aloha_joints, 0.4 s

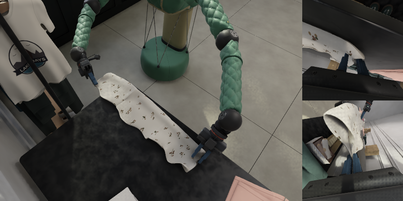R joints 70 4 -69 56 122 -33 28, 1007 297 834, 23 95 -22, 5 22 97, 5. L joints 76 58 -58 34 97 -55 -30, 972 935 851, 73 -6 -68, -4 99 -12, 24. Torso joints 488. Camera 1302 955 1680, -41 -36 -84, -68 74 2
[1.323, 1.006, -1.007, 0.585, 1.692, -0.953, -0.530, 0.22, 1.229, 0.074, -1.199, 0.981, 2.126, -0.581, 0.495, 0.05, 0.488]

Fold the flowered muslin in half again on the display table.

[1.310, 1.020, -1.010, 0.634, 1.681, -0.943, -0.491, 0.06, 1.229, 0.073, -1.198, 0.979, 2.127, -0.582, 0.494, 0.00, 0.488]
